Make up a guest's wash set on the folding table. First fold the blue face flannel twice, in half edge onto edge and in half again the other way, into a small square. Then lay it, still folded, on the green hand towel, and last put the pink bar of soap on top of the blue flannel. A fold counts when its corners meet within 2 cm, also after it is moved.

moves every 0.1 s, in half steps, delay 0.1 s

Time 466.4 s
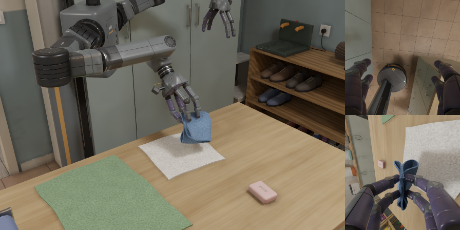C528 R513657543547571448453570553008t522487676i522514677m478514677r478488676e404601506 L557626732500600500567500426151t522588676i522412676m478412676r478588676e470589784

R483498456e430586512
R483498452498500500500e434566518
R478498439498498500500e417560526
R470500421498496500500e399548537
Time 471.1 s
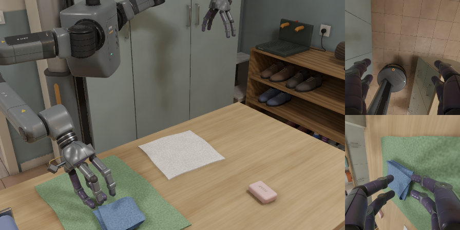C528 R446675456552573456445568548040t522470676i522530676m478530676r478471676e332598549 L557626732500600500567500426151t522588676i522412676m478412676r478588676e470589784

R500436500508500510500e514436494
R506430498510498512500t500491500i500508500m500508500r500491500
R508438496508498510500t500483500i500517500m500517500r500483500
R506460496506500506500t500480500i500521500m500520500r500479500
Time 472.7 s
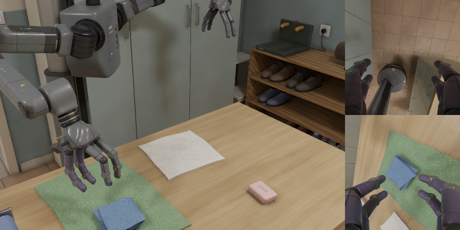C528 R446661456537589475415544529080t522450676i522549676m478550676r478451675e341582539 L557626732500600500567500426151t522588676i522412676m478412676r478588676e470589784

R504512498501468518500
R502514500502468516500
R502514500502468514500
R502514498502468514500
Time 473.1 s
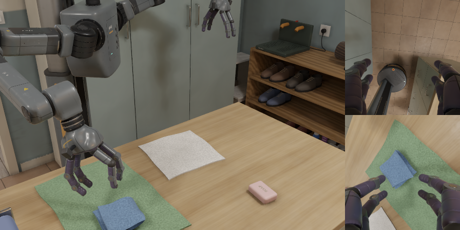C528 R447664456531594485406533507080t522450676i522550676m478550676r478451675e346583534 L557626732500600500567500426151t522588676i522412676m478412676r478588676e470589784

R504516498504468514500
R504518498504468512500
R502518498504468512500
R502518500504468512500
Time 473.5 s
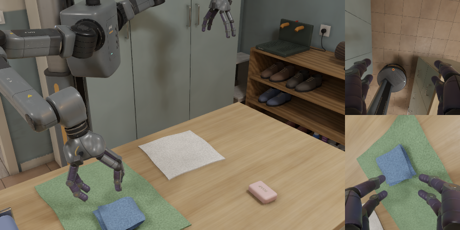C528 R447667456525597494404525487080t522450676i522550676m478550676r478450675e351584529 L557626732500600500567500426151t522588676i522412676m478412676r478588676e470589784

R502520500506466510500
R502520498506466508500e529516475
R502518498506472508500e527518477
R502516500506478506500
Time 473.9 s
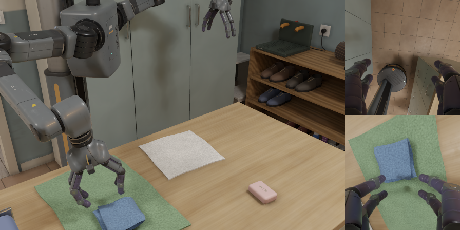C528 R448672456518598505409518462080t522450676i522550676m478550676r478450675e358587522 L557626732500600500567500426151t522588676i522412676m478412676r478588676e470589784

R502510500504484504500
hold
hold
hold
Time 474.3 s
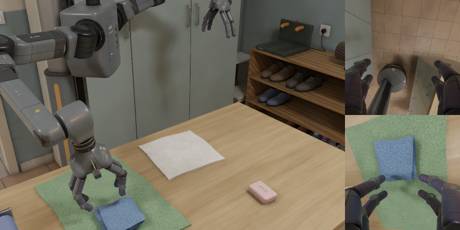C528 R448674457516598508412518456080t522450676i522550676m478550676r478450675e360588521 L557626732500600500567500426151t522588676i522412676m478412676r478588676e470589784

R500518500
R500534500
R500538500
R500532500t500501500i500499500m500499500r500501500
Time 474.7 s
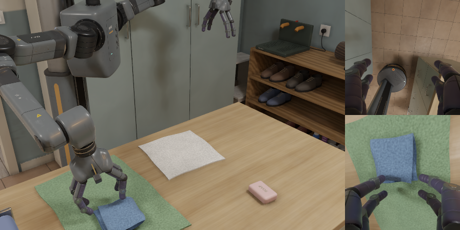C528 R448679456515598508412518456080t522450676i522550676m478550676r478450675e361589520 L557626732500600500567500426151t522588676i522412676m478412676r478588676e470589784

R498518500t500505500i500493500m500493500r500507500
R496504500500500498500t500503500i500497500m500496500r500503500
R494500498t500505500i500494500m500494500r500506500
R494500498t500511499i500486498m500486498r500514498
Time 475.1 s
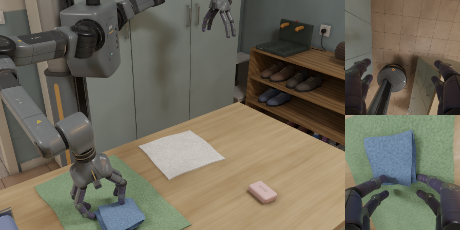C528 R447682456516598508412518456073t522453676i522545676m478545676r478455676e361589520 L557626732500600500567500426151t522588676i522412676m478412676r478588676e470589784

R496500496t500517497i500477496m500478496r500523496
R496498498500500498500t500516497i500479496m500479496r500521496
R496488498t500510499i500488499m500488499r500512499
R496474498i500496501m500497501r500503501
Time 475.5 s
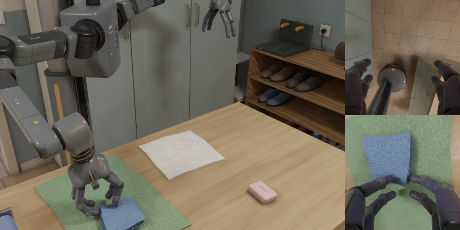C528 R446681456517598508412519456032t522472673i522523672m478523672r478478672e360589521 L557626732500600500567500426151t522588676i522412676m478412676r478588676e470589784

R496458498t500502502i500500502m500501502r500499502
R498452498t500488502i500517503m500517503r500483503e492494506
R500454500t500484502i500520502m500520502r500480502e494498504
R500472500
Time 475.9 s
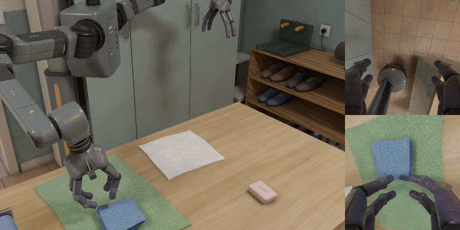C528 R446671455517598508412519456053t522463676i522535676m478535675r478465675e359587522 L557626732500600500567500426151t522588676i522412676m478412676r478588676e470589784

hold
hold
R500500500
hold
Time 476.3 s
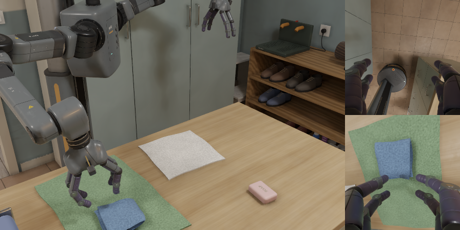C528 R446670455517598508412519456066t522457676i522542676m478543675r478458675e359587522 L557626732500600500567500426151t522588676i522412676m478412676r478588676e470589784

Rt500498500i500502501m500502501r500498501
R520496503498500500500t500491500i500510501m500509501r500490501
R548492509496500500500t500491500i500509500
R576490514496500502500
R595486517494500502500
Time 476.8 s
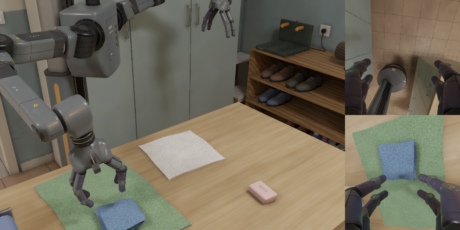C528 R450669456517598507412519456080t522450676i522550676m478549676r478450676e361587521 L557626732500600500567500426151t522588676i522412676m478412676r478588676e470589784

R603484517492498502500e557510468
R605484517492498502500e561520468
R605484519494500502500
R605482519494500502500
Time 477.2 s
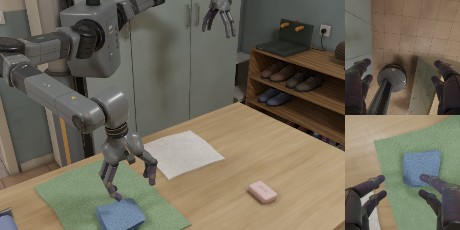C528 R475665460515599502412514454084t522448676i522552676m478551676r478448676e377590512 L557626732500600500567500426151t522588676i522412676m478412676r478588676e470589784

R605484519492500502500
R607484519492500502500
R605484519492498502500
R605482517492498502500
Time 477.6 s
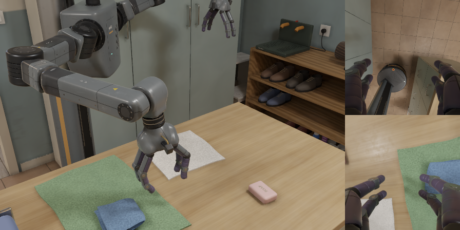C528 R496662463513599498412511454084t522448676i522552676m478551676r478448676e390594508 L557626732500600500567500426151t522588676i522412676m478412676r478588676e470589784

R605482517492500500500
R605484519492500500500
R605486519492500502500
R605490519492500502500e604512511
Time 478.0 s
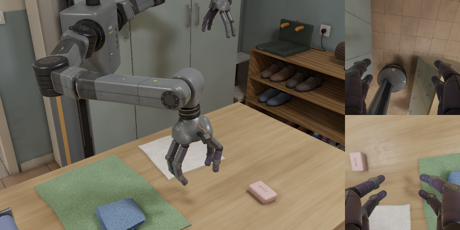C528 R522658467511599493412507453084t522448676i522552676m478551676r478448676e418603506 L557626732500600500567500426151t522588676i522412676m478412676r478588676e470589784

R605498519492498502500e603508521
R607500517492498500500
R603518517492500500500
R600530515492500500500
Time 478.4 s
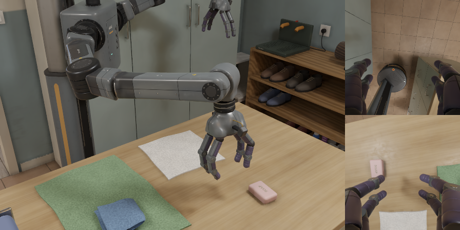C528 R542658470509599489412503452084t522448676i522552676m478551676r478448676e436604510 L557626732500600500567500426151t522588676i522412676m478412676r478588676e470589784

R592546515492498500500
R582558514
R564560508
R542554503
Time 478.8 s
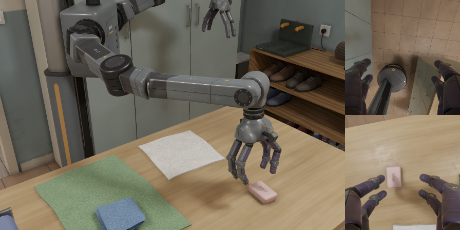C528 R563667474508599486413500452084t522448676i522552676m478551676r478448676e458606522 L557626732500600500567500426151t522588676i522412676m478412676r478588676e470589784

R520536499
R506514496
R500502496
hold
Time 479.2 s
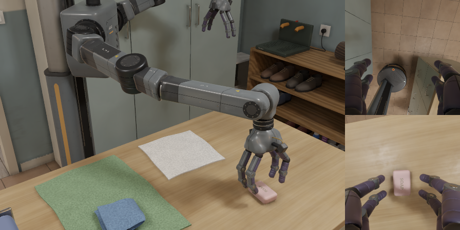C528 R569675474509599485413500451084t522448676i522552676m478551676r478448676e466607528 L557626732500600500567500426151t522588676i522412676m478412676r478588676e470589784

hold
R500512500
R502530500
R502540500
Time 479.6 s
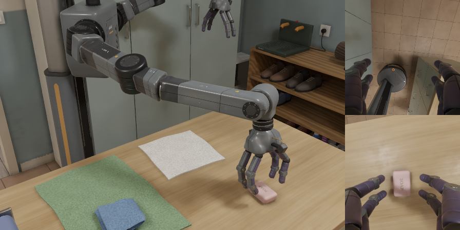C528 R569676474509598485413500451084t522448676i522552676m478551676r478448676e466608528 L557626732500600500567500426151t522588676i522412676m478412676r478588676e470589784

R502538502
R500526500
R500508500
hold
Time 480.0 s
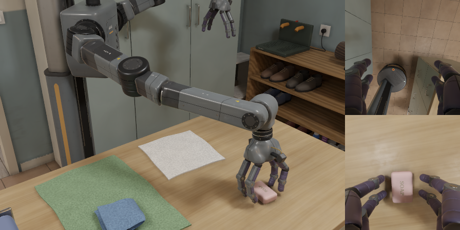C528 R569684475509598485413500451084t522448676i522552676m478551676r478448676e468611530 L557626732500600500567500426151t522588676i522412676m478412676r478588676e470589784

Rt500506500i500494500m500495500r500506500
Rt500512500i500488500m500488500r500512500
Rt500512500i500488500r500512500
Rt500512500i500488500m500488500r500512500
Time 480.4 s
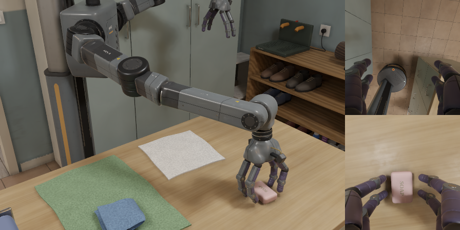C528 R569684474509598485413500451068t522457676i522544676m478544676r478456676e467611529 L557626732500600500567500426151t522588676i522412676m478412676r478588676e470589784

Rt500512500i500488500m500487500r500512500
Rt500502499i500496499m500495499r500504499
Rt500506499i500490498m500490498r500510498
Rt500511497i500484496m500484495r500516495
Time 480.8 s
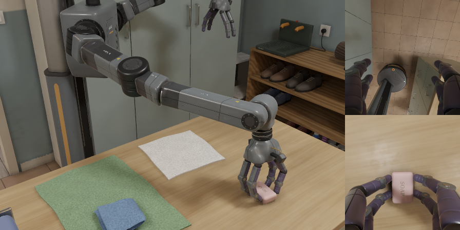C528 R569684474509598485413500451052t522465676i522536676m478535676r478464676e467611529 L557626732500600500567500426151t522588676i522412676m478412676r478588676e470589784

Rt500514497i500482496m500482495r500519495
Rm500482495
hold
hold
R500478500
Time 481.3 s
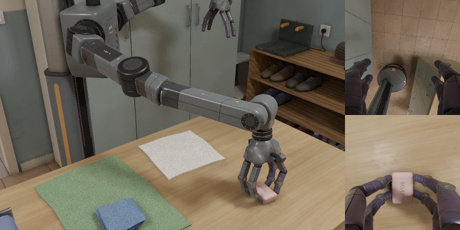C528 R569684474509598485413500451048t522466676i522534676m478534676r478466676e467611529 L557626732500600500567500426151t522588676i522412676m478412676r478588676e470589784

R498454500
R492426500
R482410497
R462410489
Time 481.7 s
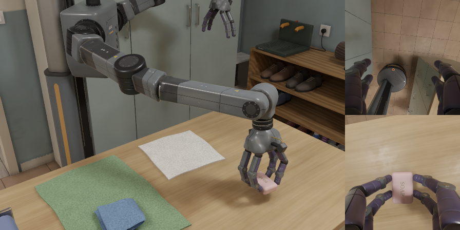C528 R568673474509598485413501451048t522466676i522534676m478534676r478466676e465608527 L557626732500600500567500426151t522588676i522412676m478412676r478588676e470589784

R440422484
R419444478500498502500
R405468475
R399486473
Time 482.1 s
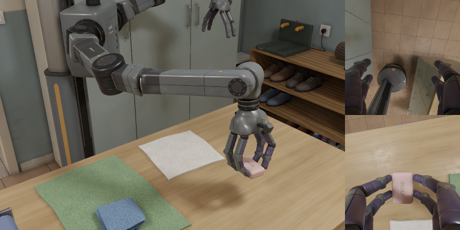C528 R551657470509598484413500451048t522466676i522534676m478534676r478466676e445604514 L557626732500600500567500426151t522588676i522412676m478412676r478588676e470589784

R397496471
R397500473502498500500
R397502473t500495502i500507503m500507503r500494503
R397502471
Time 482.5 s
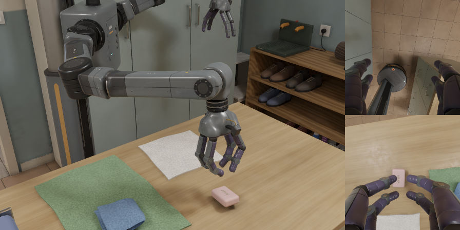C528 R528656464510598484414500450024t522477673i522520673m478520672r478480672e422602507 L557626732500600500567500426151t522588676i522412676m478412676r478588676e470589784

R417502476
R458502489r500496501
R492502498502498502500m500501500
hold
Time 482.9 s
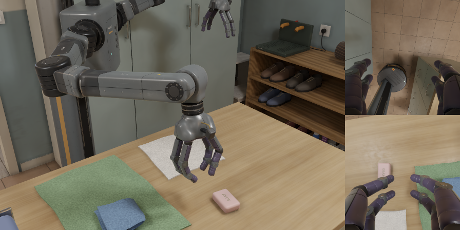C528 R517656461510598484414501450039t522471675i522529676m478529676r478471676e411601506 L557625732500600500567500426151t522588676i522412676m478412676r478588676e470589784

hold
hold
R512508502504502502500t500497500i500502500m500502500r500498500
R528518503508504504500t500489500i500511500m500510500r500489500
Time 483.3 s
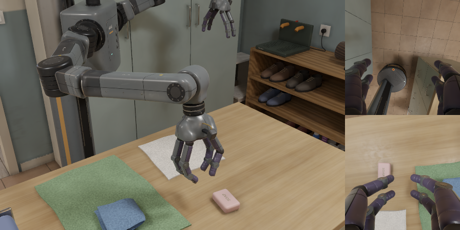C528 R518657461509598485414500449039t522471675i522529676m478530676r478471676e412601506 L557626732500600500567500426151t522588676i522412676m478412676r478588676e470589784

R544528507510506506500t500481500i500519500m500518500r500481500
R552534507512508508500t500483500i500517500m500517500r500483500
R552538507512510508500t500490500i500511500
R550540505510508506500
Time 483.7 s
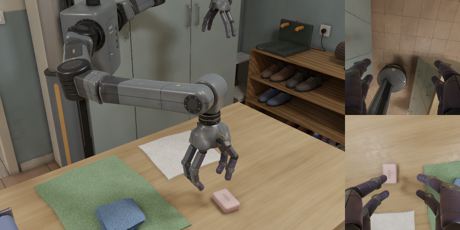C528 R527663463504600494411500454075t522452676i522547676m478546676r478453676e425604508 L557626732500600500567500426151t522588676i522412676m478412676r478588676e470589784

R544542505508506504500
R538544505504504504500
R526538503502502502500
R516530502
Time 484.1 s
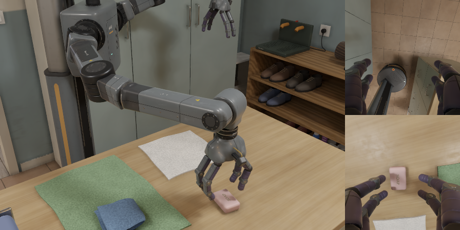C528 R537674464500600500409500458080t522450676i522549676m478549676r478451676e444608514 L557626732500600500567500426151t522588676i522412676m478412676r478588676e470589784

R506516500
hold
R500498500
hold
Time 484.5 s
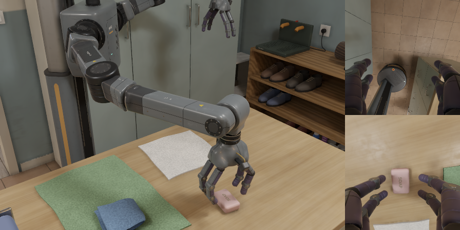C528 R538676464500600500409500458080t522450676i522549676m478549676r478451676e445609514 L557626732500600500567500426151t522588676i522412676m478412676r478588676e470589784

R500502500
R502518502500498500500
R504536506
R504542506500498500500
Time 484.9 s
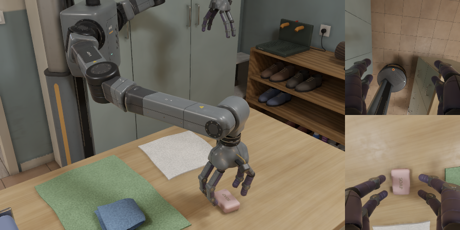C528 R539680465500600500410500457080t522450676i522549676m478549676r478451676e445610515 L557626732500600500567500426151t522588676i522412676m478412676r478588676e470589784

R502538502
R500520500
hold
hold
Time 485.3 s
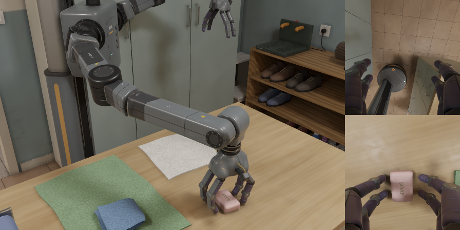C528 R539685465500600500410500457080t522450676i522549676m478549676r478451676e446612515 L557626732500600500567500426151t522588676i522412676m478412676r478588676e470589784

Rt500504500i500496500m500496500r500504500
Rt500512500i500488500m500488500r500512500
Rt500512500i500488500m500488500r500512500
Rt500512500i500488500m500488500r500512500
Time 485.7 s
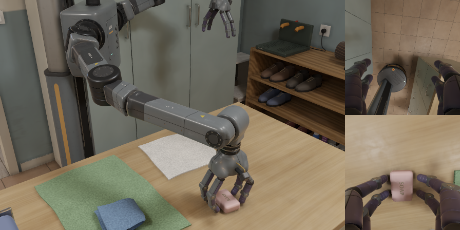C528 R539685465500600500410500457061t522460676i522540676m478540676r478460676e446612515 L557626732500600500567500426151t522588676i522412676m478412676r478588676e470589784

Rt500511500i500488500m500489500r500511500
Rt500505499i500492498m500493498r500508498
Rt500510498i500484496m500484496r500516496
Rt500516495i500475492m500475492r500524492
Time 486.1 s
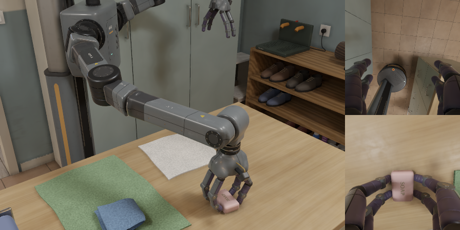C528 R539685465500600500410500457049t522466676i522534676m478534676r478466676e446612515 L557626732500600500567500426151t522588676i522412676m478412676r478588676e470589784

R500500500
Rr500524493
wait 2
R500478500
R496454500
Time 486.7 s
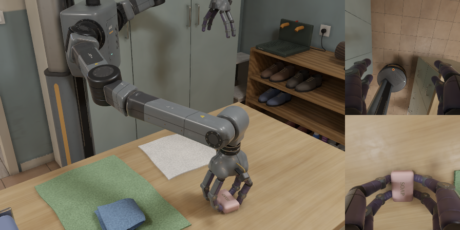C528 R539685465500600500410500457048t522467676i522534676m478534675r478466676e446612515 L557626732500600500567500426151t522588676i522412676m478412676r478588676e470589784

R486432498
R472420495500498500500
R448428489
R426446484500498500500
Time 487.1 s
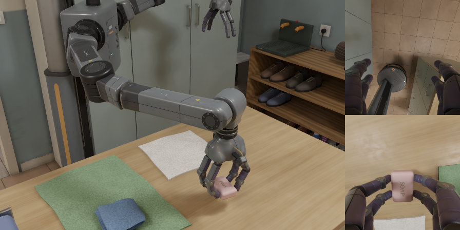C528 R533668464500600500410500456048t522467676i522534676m478534675r478466676e437607511 L557626732500600500567500426151t522588676i522412676m478412676r478588676e470589784

R411470480500496500500
R407488479502496500500
R405496481502496502500
R403498481502496502500
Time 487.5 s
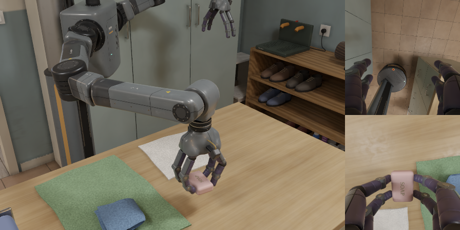C528 R513664459500600499412500453048t522467676i522534676m478534675r478466676e417603506 L557626732500600500567500426151t522588676i522412676m478412676r478588676e470589784

R403498481502496500500
R403498479502496500500
R403498479502496502500
R405498479
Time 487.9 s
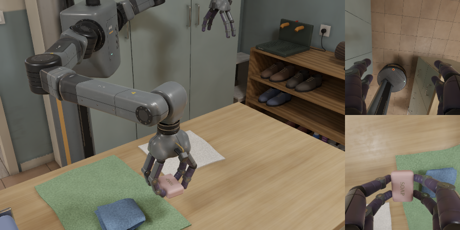C528 R494664456500600500413500451048t522467676i522534676m478534675r478466676e402599506 L557626732500600500567500426151t522588676i522412676m478412676r478588676e470589784

R405500481502496500500e426476512
R405502481
R407508479500496500500
R413516478
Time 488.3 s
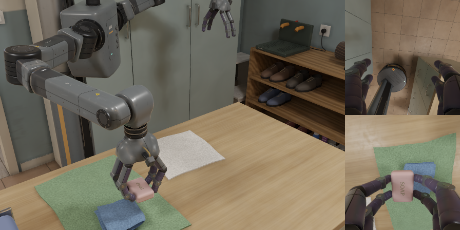C528 R470665451500600500415500448048t522467676i522534676m478534675r478466676e382591510 L557626732500600500567500426151t522588676i522412676m478412676r478588676e470589784

R437528482
R462536487502498502500
R484526492
R496508498500500500500
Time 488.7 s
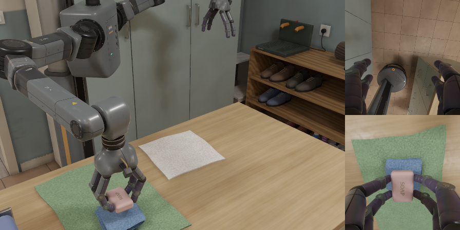C528 R461671448500600500415500447048t522467676i522534676m478534675r478466676e378590512 L557626732500600500567500426151t522588676i522412676m478412676r478588676e470589784

hold
hold
R500498500
hold
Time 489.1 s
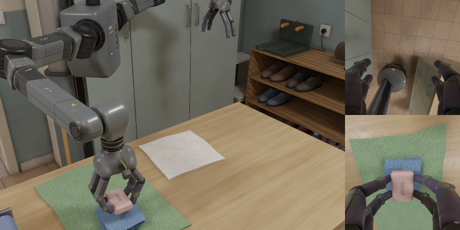C528 R461671448500600500415500447048t522467676i522534676m478534675r478466676e378589512 L557626732500600500567500426151t522588676i522412676m478412676r478588676e470589784

R500506498
R498514498
R498520498
R496522496
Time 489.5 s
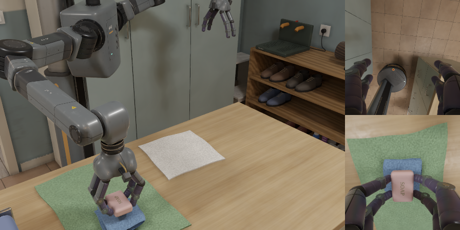C528 R460674447500600500415500447048t522467676i522534676m478534675r478466676e378590512 L557626732500600500567500426151t522588676i522412676m478412676r478588676e470589784

R496522494
R492520490
R492514492t500508498i500488497m500488497r500512497
R496504496t500500501i500499500m500499500r500501500
